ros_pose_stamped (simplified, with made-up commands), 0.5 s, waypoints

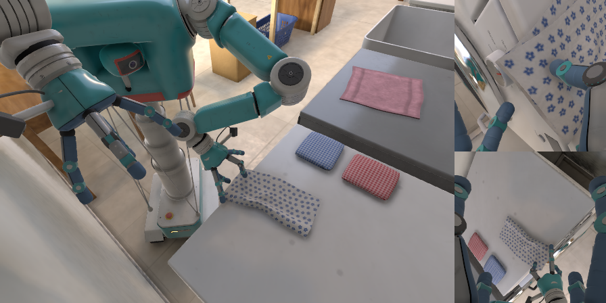R 557 165 327, 40 44 -80, -70 -42 -58, 126, tips 0 -73 123, 73 0 123, 0 73 124, -73 0 123. L 379 316 -1, 34 58 -74, 23 71 66, 53, tips 0 33 123, 96 0 108, 0 -33 123, -92 0 112. Camera 768 296 572, -65 1 -76, 8 100 -6
right_pose: {position: {x: 0.5572, y: 0.1650, z: 0.3274}, orientation: {x: -0.838, y: 0.446, z: -0.075, w: 0.305}}
right_gripper: {position: 0.1261}
right_thumb: {thumb_x: 0.0000, thumb_y: -0.0729, thumb_z: 0.1228}
right_index: {index_x: 0.0726, index_y: 0.0000, index_z: 0.1230}
right_middle: {middle_x: 0.0000, middle_y: 0.0727, middle_z: 0.1236}
right_ring: {ring_x: -0.0726, ring_y: 0.0000, ring_z: 0.1230}
left_pose: {position: {x: 0.3787, y: 0.3161, z: -0.0008}, orientation: {x: 0.173, y: 0.917, z: 0.337, w: 0.123}}
left_gripper: {position: 0.0526}
left_thumb: {thumb_x: 0.0000, thumb_y: 0.0330, thumb_z: 0.1234}
left_index: {index_x: 0.0962, index_y: 0.0000, index_z: 0.1083}
left_middle: {middle_x: 0.0000, middle_y: -0.0329, middle_z: 0.1230}
left_ring: {ring_x: -0.0923, ring_y: 0.0000, ring_z: 0.1120}

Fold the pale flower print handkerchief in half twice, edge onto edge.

right_pose: {position: {x: 0.5575, y: 0.1651, z: 0.3277}, orientation: {x: -0.838, y: 0.446, z: -0.075, w: 0.305}}
right_thumb: {thumb_x: 0.0000, thumb_y: -0.0734, thumb_z: 0.1231}
right_index: {index_x: 0.0729, index_y: 0.0000, index_z: 0.1232}
right_middle: {middle_x: 0.0000, middle_y: 0.0728, middle_z: 0.1237}
right_ring: {ring_x: -0.0729, ring_y: 0.0000, ring_z: 0.1232}
left_pose: {position: {x: 0.3963, y: 0.3369, z: -0.0028}, orientation: {x: 0.173, y: 0.918, z: 0.336, w: 0.122}}
left_thumb: {thumb_x: 0.0000, thumb_y: 0.0326, thumb_z: 0.1233}
left_index: {index_x: 0.0965, index_y: 0.0000, index_z: 0.1080}
left_middle: {middle_x: 0.0000, middle_y: -0.0324, middle_z: 0.1229}
left_ring: {ring_x: -0.0954, ring_y: 0.0000, ring_z: 0.1088}
